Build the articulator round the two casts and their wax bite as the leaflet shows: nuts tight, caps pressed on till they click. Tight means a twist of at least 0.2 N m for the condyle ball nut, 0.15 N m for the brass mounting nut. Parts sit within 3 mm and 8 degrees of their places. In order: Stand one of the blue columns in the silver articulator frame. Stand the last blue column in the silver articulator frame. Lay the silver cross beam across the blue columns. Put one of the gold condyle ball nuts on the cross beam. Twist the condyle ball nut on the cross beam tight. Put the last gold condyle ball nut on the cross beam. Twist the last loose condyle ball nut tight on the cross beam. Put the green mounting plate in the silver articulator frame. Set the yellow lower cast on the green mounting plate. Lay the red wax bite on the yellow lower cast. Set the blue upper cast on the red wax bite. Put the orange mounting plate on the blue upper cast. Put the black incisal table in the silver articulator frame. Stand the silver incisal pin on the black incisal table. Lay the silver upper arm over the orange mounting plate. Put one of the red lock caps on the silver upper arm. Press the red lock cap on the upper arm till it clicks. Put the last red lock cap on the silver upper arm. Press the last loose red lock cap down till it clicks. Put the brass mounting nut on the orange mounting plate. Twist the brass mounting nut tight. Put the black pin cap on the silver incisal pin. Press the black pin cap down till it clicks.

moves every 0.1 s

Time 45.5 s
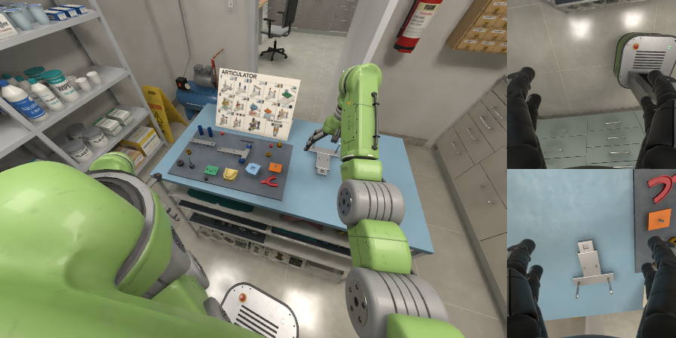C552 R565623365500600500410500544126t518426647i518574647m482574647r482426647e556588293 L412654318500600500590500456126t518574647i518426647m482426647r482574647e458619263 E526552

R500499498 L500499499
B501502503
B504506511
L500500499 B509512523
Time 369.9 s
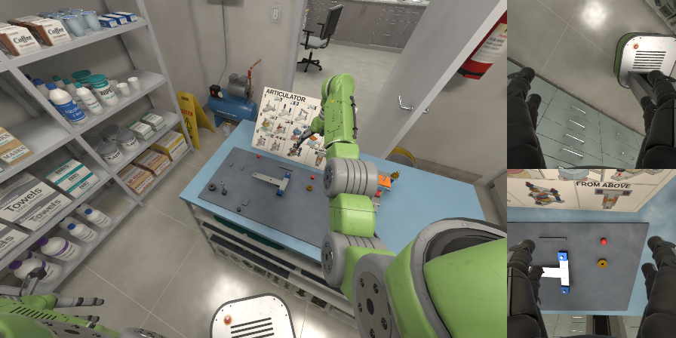C551 R562635387500600500593500463126t518426647i518574647m482574646r482426647e554589312 L377654251500600500599500517126t518574647i518426647m482426647r482574647e447619232 E490550

B528538500
B523531499
B518524499
B512517500
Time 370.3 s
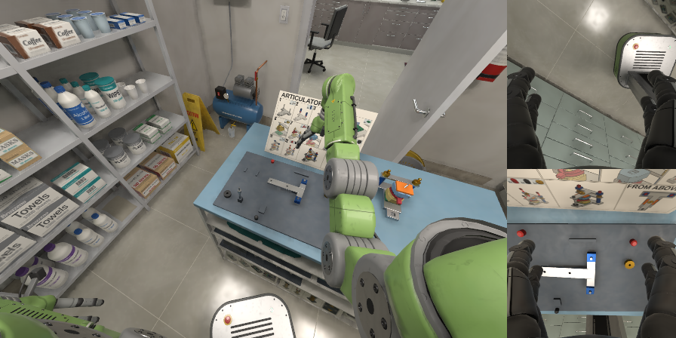C551 R563635387500600500593500463126t518426647i518574647m482574646r482426647e554589311 L377654251500600500599500517126t518574647i518426647m482426647r482574647e447619232 E490550

B506508500
hold
hold
hold
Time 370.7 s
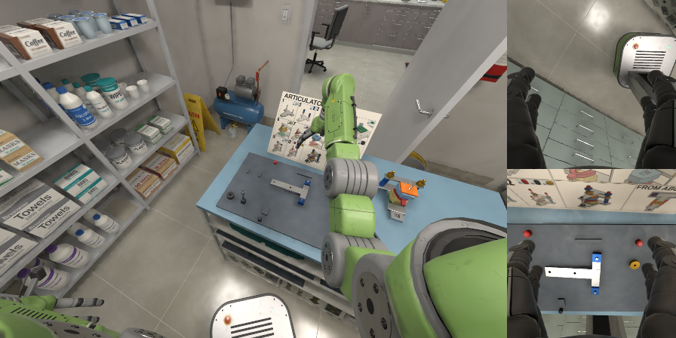C551 R562635387499600501593501463126t518426647i518574647m482574646r482426647e553589312 L377654251500600500599500517126t518574647i518426647m482426647r482574647e446619233 E490550

hold
hold
hold
hold
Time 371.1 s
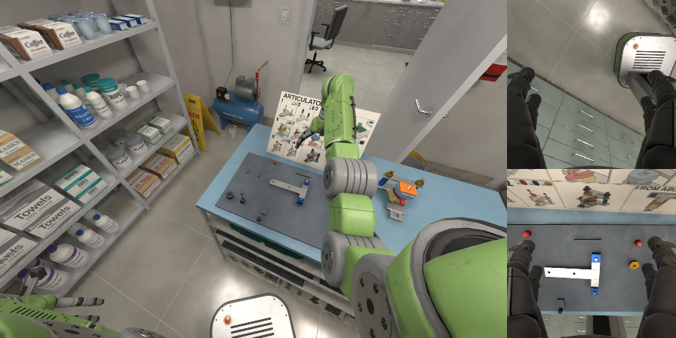C551 R562635388499600500593501463126t518426647i518574647m482574646r482426647e553589312 L376654251500600500599500517126t518574647i518426647m482426647r482574647e446619233 E490550

hold
hold
R491502496499498500500t500502499i500499500m500498500r500501500
R479506494498496501500t500507499i500493500m500493500r500507500
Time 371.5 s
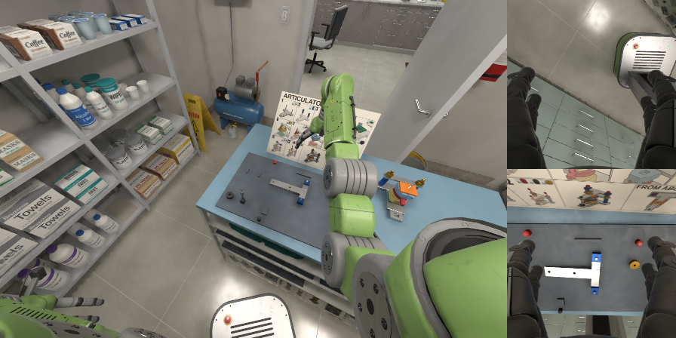C551 R560636387499600500593501464126t518426647i518574647m482573646r482427647e551589312 L376654251500600500599500517126t518574647i518426647m482426647r482574647e445619233 E490550

R466510491498494501500t500512499i500488500m500488500r500512500
R456513489497492501500t500511500i500488500m500488500r500512500
R451514488496492501500t500509500i500489500m500489500r500511500
R450514487496491501500t500507500i500489500m500488500r500511500
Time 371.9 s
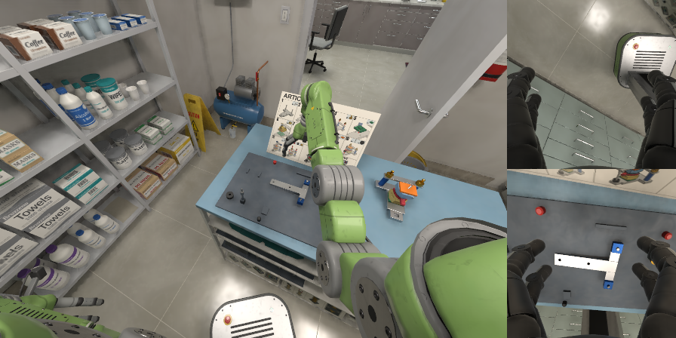C551 R543641383498600495597500474105t518439647i518560647m482560647r482440647e544592310 L376654251500600500599500517126t518574647i518426647m482426647r482574647e446619233 E490550

R451515487496491501500i500489500m500488500r500511500
R451515488496491501500t500505500i500489500m500488500r500511500
R451515487496491501500t500506500i500489497m500488496r500511497
R451514487496491501500t500508500i500488493m500488491r500511493
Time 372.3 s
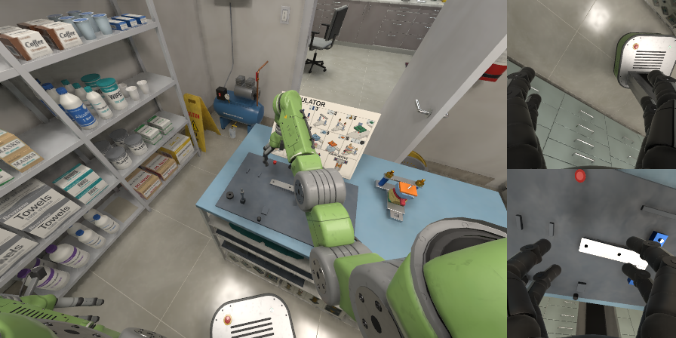C551 R522648378499599489599500487085t518446647i518547646m482546646r482453646e535595309 L376654251500600500599500517126t518574647i518426647m482426647r482574647e446619233 E490550

R451514487496492501500t500509500i500488488m500487486r500512488
R451515488496492501500t500509497i500489486m500492489r500511486
R451515488496491501500t500509494i500496493r500504493
R451514488496491500500t500509491i500497495m500498496r500503495
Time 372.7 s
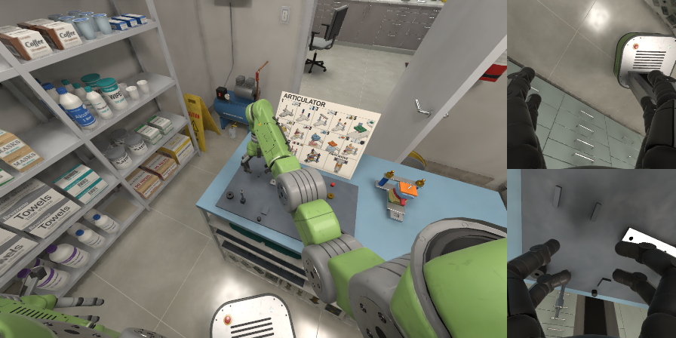C551 R500655373500598482600500501059t518458644i518532633m482533633r482467633e524596310 L376654251500600500599500517126t518574647i518426647m482426647r482574647e446619233 E490550

R452514487496491500500t500508490
R452515487497491501500t500505494
R453516488497492501500t500503495
R457516490497493500500t500503496
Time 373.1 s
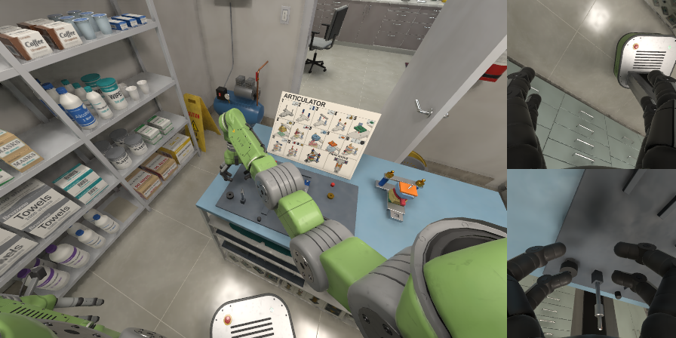C551 R479662367504597476599499514050t518466635i518531631m482531630r482468631e512596313 L377654251500600500599500517126t518574647i518426647m482426647r482574647e446619233 E490550

R470516493498495500500t500503498i500498499m500498499r500502499
R484515496500497501500t500504501i500493498m500494499r500507498
R495509498t500501499i500501500m500501501r500500499e497508500
R500503499i500502501m500502501r500498501e500506498
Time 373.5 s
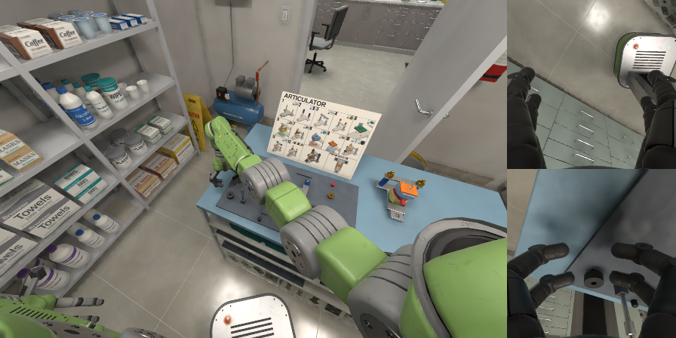C551 R470668365506596474598499519042t518469633i518528630m482528630r482472630e506595315 L377654251500600500599500517126t518574647i518426647m482426647r482574647e447619233 E490550

Ri500504501r500496501e501502499
hold
R502499498
R503499492504501501500
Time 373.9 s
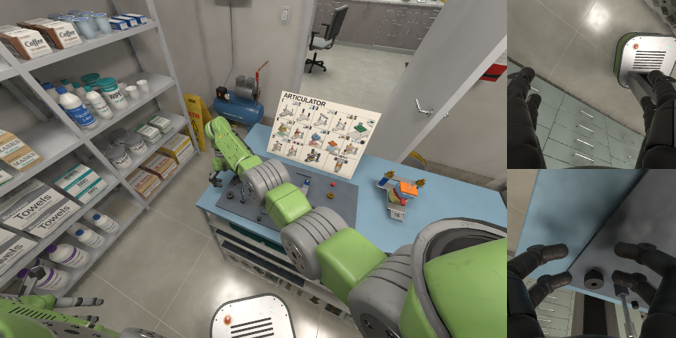C551 R470668365505597475598500519047t518469631i518532631m482531631r482469631e506596315 L376654251500600500599500517126t518574647i518426647m482426647r482574647e446619233 E490550

R505499485509501502500
R507500479511502502500
R508502475513503502500
R508506477512502502500
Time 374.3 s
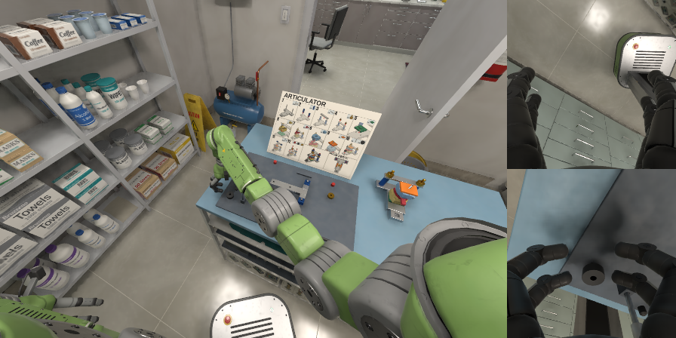C551 R472668358501600491599500516047t518469631i518532631m482531631r482468631e513610299 L377654251500600500598500517126t518574647i518426647m482426647r482574647e446618233 E490550

R505510487506501501500
R501510497
hold
hold
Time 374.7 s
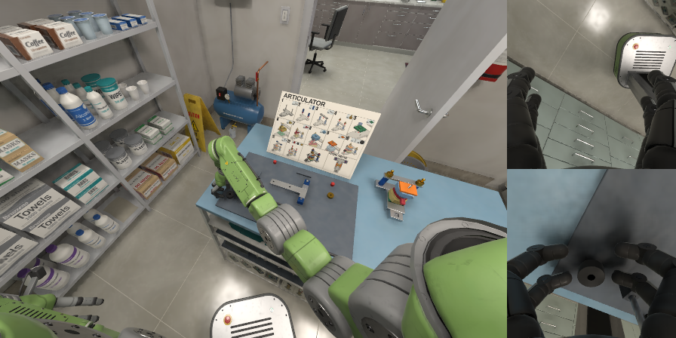C551 R473672356500600496599500515047t518469631i518532631m482531631r482468631e515615294 L376654252500600500599500517126t518574647i518426647m482426647r482574647e446619233 E490550

hold
Rt500504500i500495500m500495500r500505500
hold
Ri500495500m500495500r500505500
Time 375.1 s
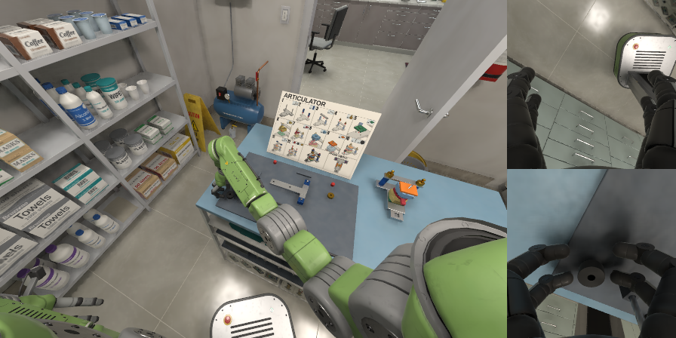C551 R473671355500600496599500515041t518471631i518529631m482528631r482471631e515615294 L376654251500600500599500517126t518574647i518426647m482426647r482574647e446619233 E490550

Rt500505500i500495500m500495500r500505500
Ri500495500m500495500r500505500
R501500499i500495500m500495500r500505500
Rt500503499i500495500m500495500r500505500
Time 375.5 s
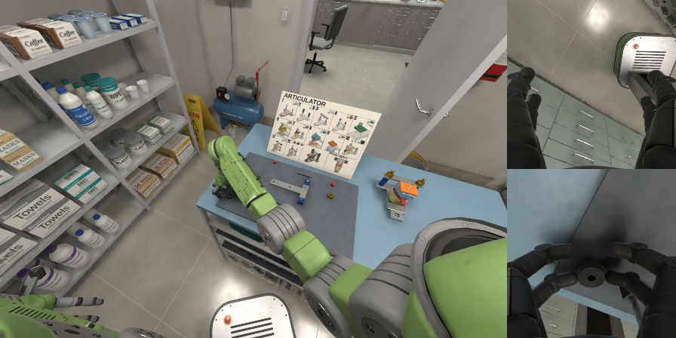C551 R473672355500600496599500515031t518476631i518523631m482523631r482477631e515615294 L377654251500600500599500517126t518574647i518426647m482426647r482574647e446619233 E490550

Ri500495500m500495500r500505500
Rt500503500i500495500m500500499r500499500
Rt500503500i500495500m500500499r500499499
Rt500504500i500495500
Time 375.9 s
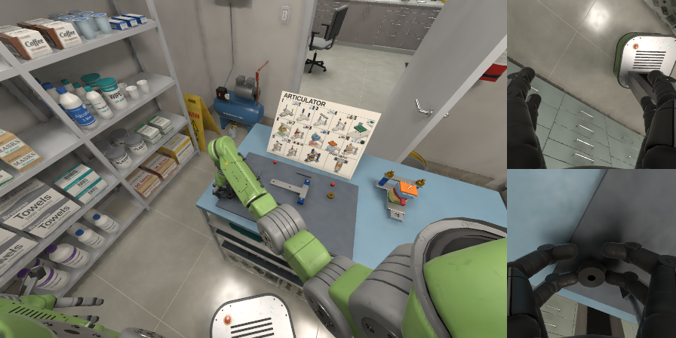C551 R473672355500600496599500515023t518479631i518518631m482522631r482477631e515615294 L376654251500600500599500517126t518574647i518426647m482426647r482574647e446619233 E490550

Rt500504500i500495500
Rt500504500i500495500
Ri500495500
Rt500503500i500495500
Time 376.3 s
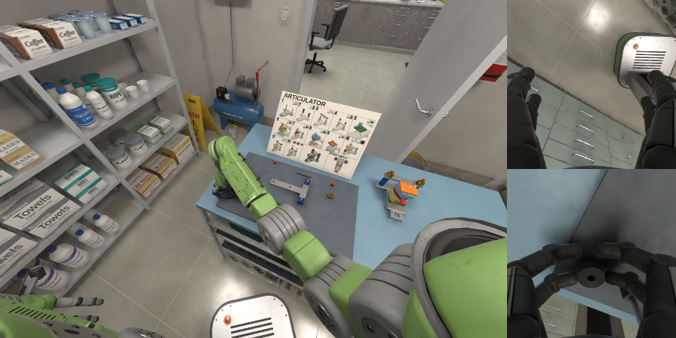C551 R473672355500600496599500515012t518484631i518512631m482522630r482476630e515615294 L376654251500600500599500517126t518574647i518426647m482426647r482574647e446619233 E490550

Ri500495500
Rt500503500i500495500
Rt500503500i500495500
hold
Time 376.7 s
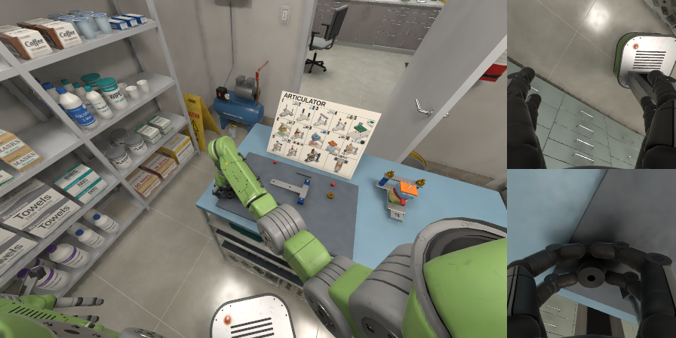C551 R473672355500600496599500515004t518487631i518506631m482522630r482476630e515615294 L376654251500600500599500517126t518574647i518426647m482426647r482574647e446619233 E490550

Rt500503500
Rt500503500
hold
Rt500503500
Rt500503500
Rt500503500
Rt500503499
Rt500503499
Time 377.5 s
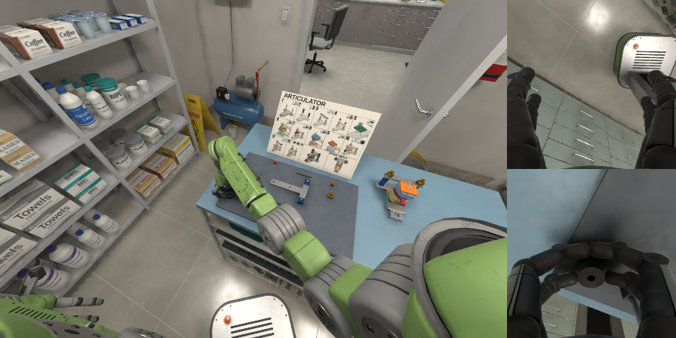C551 R473672355500600496599500515000t518493631i518506631m482522630r482476630e515615294 L376654251500600500599500517126t518574647i518426647m482426647r482574647e446619233 E490550

Rt500503499
Rt500503499
Rt500500498i500496497m500497499r500502499
Rt500505495i500488492m500488495r500511495
Rt500511490i500479484m500479488r500521489
Rt500517487i500474478m500473483r500528483
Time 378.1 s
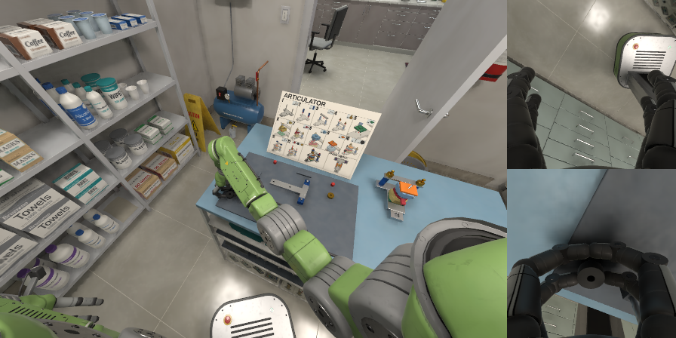C551 R473672355500600496599500515000t518493630i518504630m482520630r482478629e515615294 L376654251500600500599500517126t518574647i518426647m482426647r482574647e446619233 E490550

Rr500527484
hold
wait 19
R501495499
R501490499
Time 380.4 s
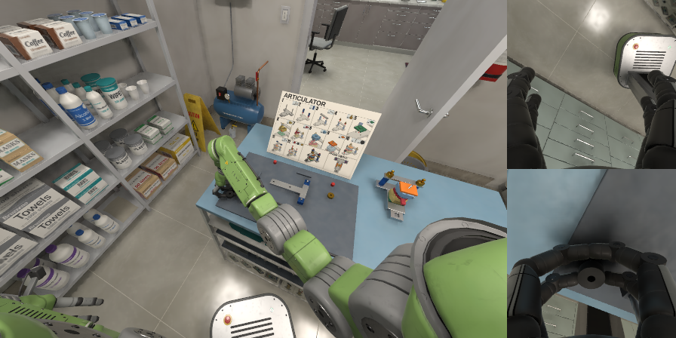C551 R473670355500600496599500515000t518494629i518503629m482520630r482478629e515615294 L376654251500600500599500517126t518574647i518426647m482426647r482574647e446619233 E490550

R501483499
R501478499
R501478500
R501482500
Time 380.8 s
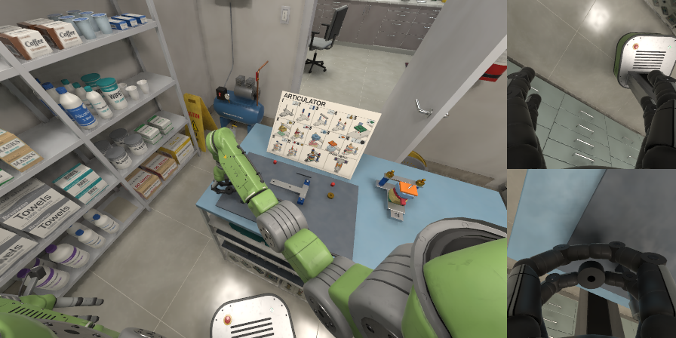C551 R473662355500600496599500515000t518494629i518503629m482520630r482478629e515611294 L376654251500600500599500517126t518574647i518426647m482426647r482574647e446619233 E490550

R501489499
R501496499500500500500
hold
hold
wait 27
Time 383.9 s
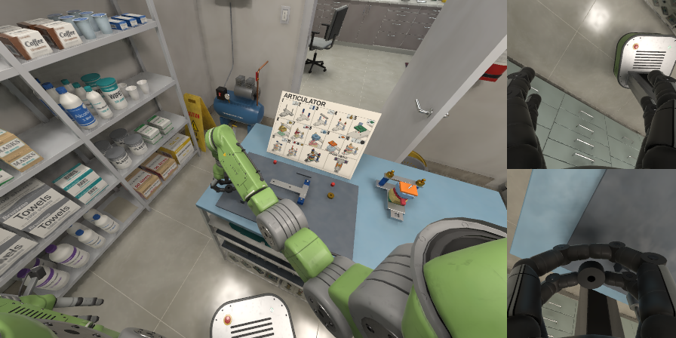C551 R473660355500600496599500515000t518494629i518503629m482520630r482478629e515610294 L376654251500600500599500517126t518574647i518426647m482426647r482574647e446619233 E490550

R501489499
R503477499500501500500
R508465498500504500500
R516461498500508500500
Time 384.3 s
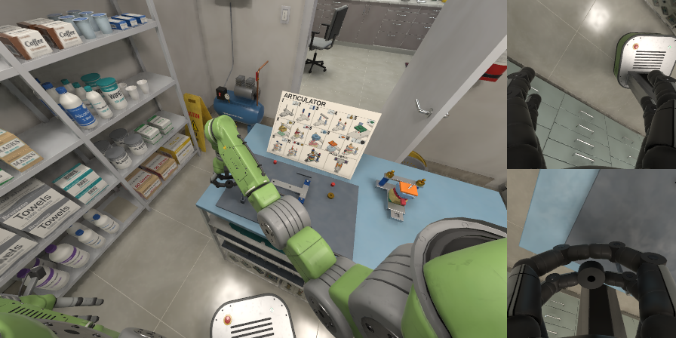C551 R475649355500600497599500511000t518494629i518503629m482520629r482478629e516605294 L377654251500600500599500517126t518574647i518426647m482426647r482574647e446619233 E490550

R531468498500516500500
R545481497500523500500
R553493496500528500500
R555500497500529499500
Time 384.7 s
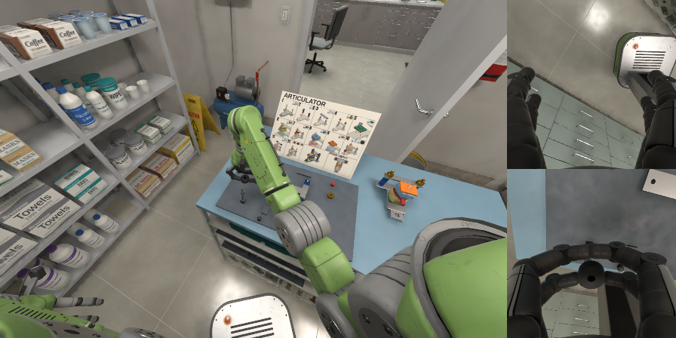C551 R493643354498600498597501476000t518494629i518503629m482520629r482478629e525603290 L376654251500600500599500517126t518574647i518426647m482426647r482574647e446619233 E490550

R556503497500529499500
R555504497500529499500
R555504496499530499500
R555504496499530499500
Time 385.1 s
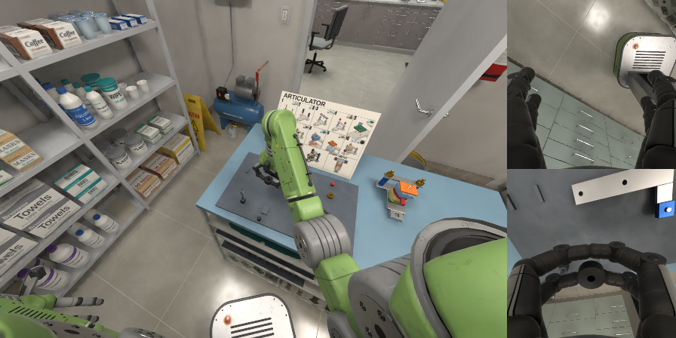C551 R517644353498600499578501437000t518494629i518503629m482520629r482478629e535607284 L376654252500600500599500517126t518574647i518426647m482426647r482574647e446619233 E490550

R555504496500529498500
R555504495500529498500
R555503493500529499500
R554503492500530499500
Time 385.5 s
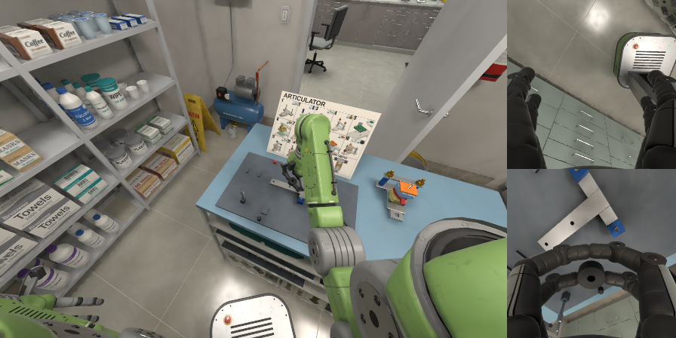C551 R540646351498600500544501410000t518494629i518503629m482520630r482478629e542610279 L376654252500600500599500517126t518574647i518426647m482426647r482574647e446619233 E490550

R554504492499530498500
R554504491499529498500
R554503490500529499500
R554503488500529499500
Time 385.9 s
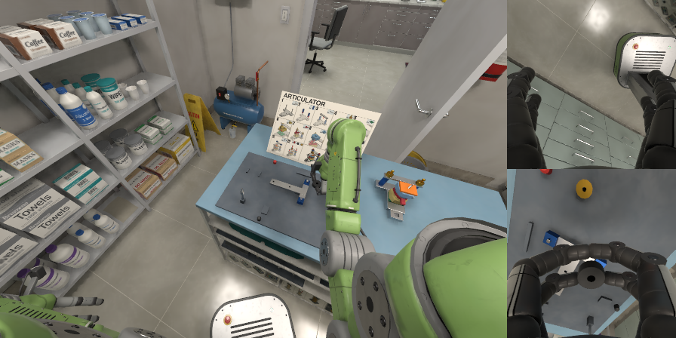C551 R563647348499600500502500400000t518494629i518503629m482520630r482478629e549612277 L376654252500600500599500517126t518574647i518426647m482426647r482574647e446619233 E490550

R553503487500529498500
R552503487499529498500
R552503486499529499500
R552503485500528499500e516499500
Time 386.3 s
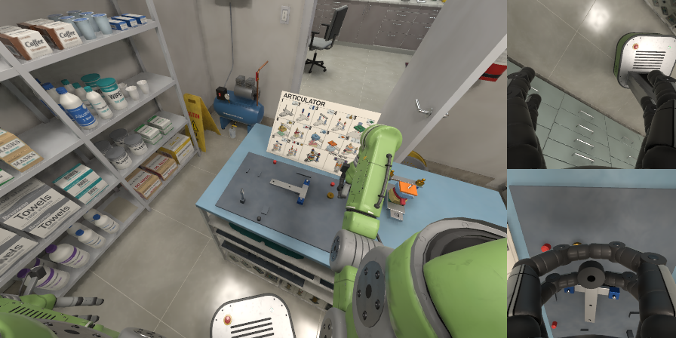C551 R586649342500600499459499409000t518494629i518503629m482520630r482478629e555614277 L376654252500600500599500517126t518574647i518426647m482426647r482574647e446619233 E490550

R552503484500528498500e516496499
R551502483499529498500e517496501
R551502483499529499500e519497503
R551503483500528499500e521495503
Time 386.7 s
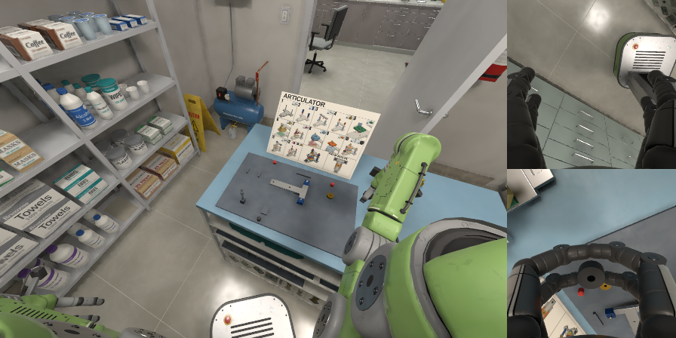C551 R608651335500600498425499434000t518494629i518503629m482520630r482478629e563613278 L376654252500600500599500517126t518574647i518426647m482426647r482574647e446619233 E490550

R551503483500528499500e522493503
R551503483499528499500e524496504
R550506484499527499500e526499505
R546511485500526498500
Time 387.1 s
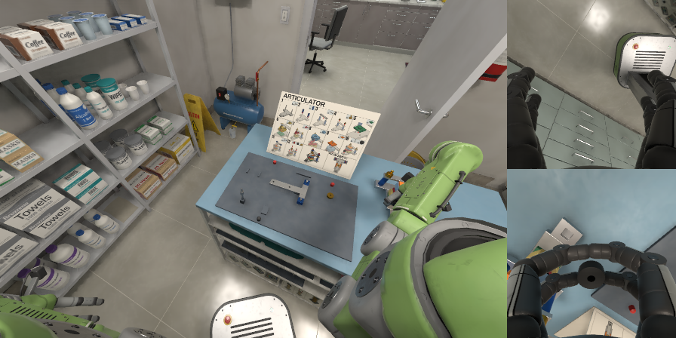C551 R630653328499600496405498470000t518494629i518503629m482520630r482478629e574610280 L376654252500600500599500517126t518574647i518426647m482426647r482574647e445619233 E490550

R536521488500520498500
R524530491500513499500
R511530495500507499500
R502523499
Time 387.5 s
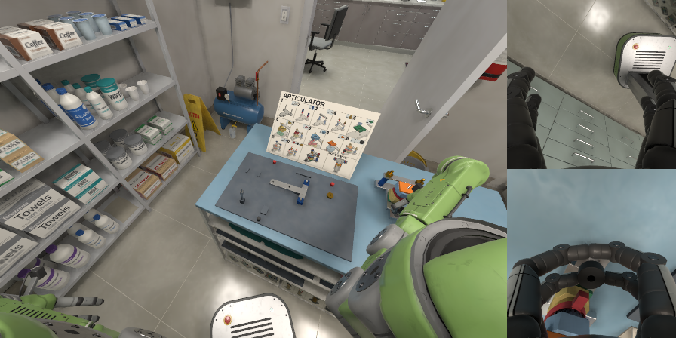C551 R639665325499600496401499488000t518494629i518503629m482520630r482478629e580616280 L376654252500600500599500517126t518574647i518426647m482426647r482574647e445619233 E490550

R498512500
hold
hold
hold
hold
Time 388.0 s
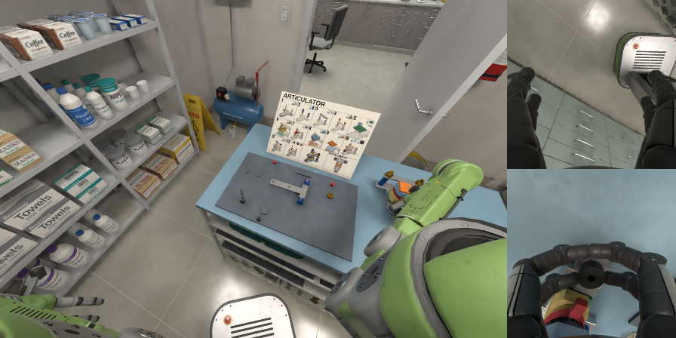C551 R639667326500600496401500488000t518494629i518503629m482520630r482478629e580618280 L376654252500600500599500517126t518574647i518426647m482426647r482574647e445619233 E490550

hold
R498499499
hold
hold
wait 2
